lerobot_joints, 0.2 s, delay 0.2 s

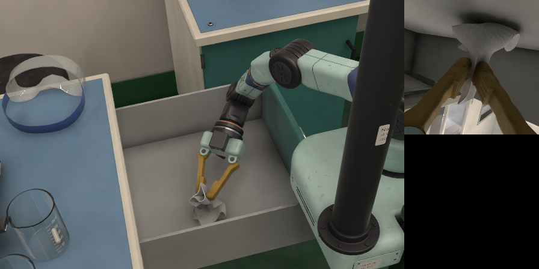R joints -31 90 57 58 79 31, 205 305 58, -71 55 -44, -61 -79 0, 4. Torso joints 580. Camera -449 408 889, 70 -11 -71, -23 -97 -7
{"j1.pos": -30.7, "j2.pos": 89.7, "j3.pos": 57.2, "j4.pos": 58.5, "j5.pos": 79.4, "j6.pos": 31.3, "grip.pos": 4, "t1.pos": 579.5}

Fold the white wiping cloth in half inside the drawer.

{"j1.pos": -30.7, "j2.pos": 93.0, "j3.pos": 53.4, "j4.pos": 58.7, "j5.pos": 79.9, "j6.pos": 31.3, "grip.pos": 7, "t1.pos": 579.5}
